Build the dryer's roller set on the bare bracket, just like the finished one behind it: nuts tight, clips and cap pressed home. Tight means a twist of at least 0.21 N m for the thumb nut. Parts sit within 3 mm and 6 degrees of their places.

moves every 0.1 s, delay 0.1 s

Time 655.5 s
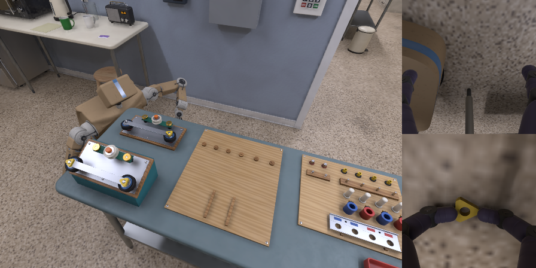C545 R317912451500600500596500473021t500479630i500516630e301789433 L455834568492597476594500467126t500575646i500426647e461747635

hold
hold
Rt500504498
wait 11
R500497500
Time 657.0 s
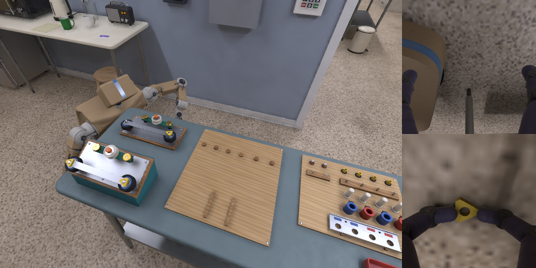C545 R317912451500600500596500473021t500479630i500516631e301789433 L455834568492597476594500467126t500575646i500426647e461747635

R500494500
R500491501
R500489500
R501492500
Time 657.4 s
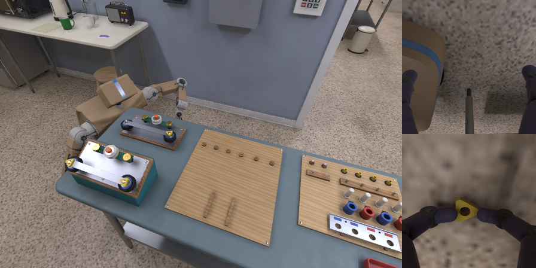C545 R317908451500600500596500473021t500479630i500516631e299787432 L455834568492597476594500467126t500575646i500426647e461747635

hold
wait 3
R499499500
R499500499
hold
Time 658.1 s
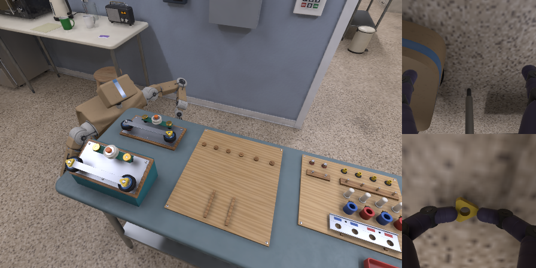C545 R317908451500600500596500473021t500479630i500516631e299786431 L455834568492597476594500467126t500575646i500426647e461747635

R500499500
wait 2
R500498500 L499498500
R500496500 L500495500
R501493499e498494503 L500492500e499498500
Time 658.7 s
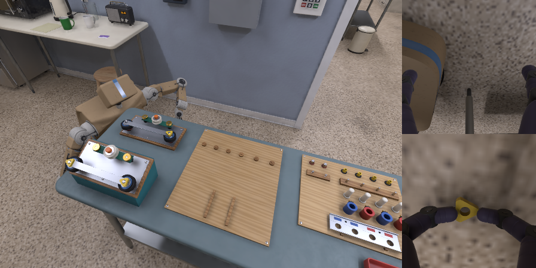C545 R317907451500600500596500473021t500479630i500516631e299786431 L455832568492597476594500467126t500575646i500426647e461746635

R501489499e496491506 L500488500e498495500
R500486500499500500500e495488506 L500486501e498492500
R500484500e495486506 L500483500e498490500
R501481499e495482506 L500480500e497487500
